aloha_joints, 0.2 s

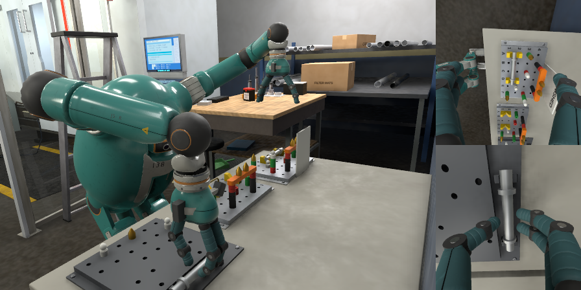R joints 120 75 -107 72 112 -76 18, 590 -392 38, 0 -1 -100, 100 0 0, 23, tips 0 -20 146, 12 19 147, -12 20 147. L joints 137 97 -86 109 -63 104 43, 416 333 226, 0 0 -100, 100 -1 0, 126, tips 0 75 145, 12 -74 147, -12 -74 147. Torso joints 408. Base. Camera 908 -757 390, -56 78 -27, 82 57 -4
[2.387, 1.693, -1.500, 1.907, -1.105, 1.814, 0.751, 1.00, 0.000, 0.075, 0.145, 0.012, -0.074, 0.147, -0.012, -0.074, 0.147, 2.102, 1.301, -1.871, 1.262, 1.956, -1.334, 0.309, 0.18, 0.000, -0.020, 0.146, 0.012, 0.019, 0.147, -0.012, 0.020, 0.147, 0.408, 0.000, 0.000, 0.000]

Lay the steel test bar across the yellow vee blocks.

[2.387, 1.693, -1.500, 1.907, -1.105, 1.814, 0.751, 1.00, 0.000, 0.075, 0.145, 0.012, -0.074, 0.147, -0.012, -0.074, 0.147, 2.086, 1.296, -1.870, 1.263, 1.952, -1.319, 0.320, 0.18, 0.000, -0.020, 0.146, 0.012, 0.019, 0.147, -0.012, 0.020, 0.147, 0.407, 0.000, 0.000, 0.000]
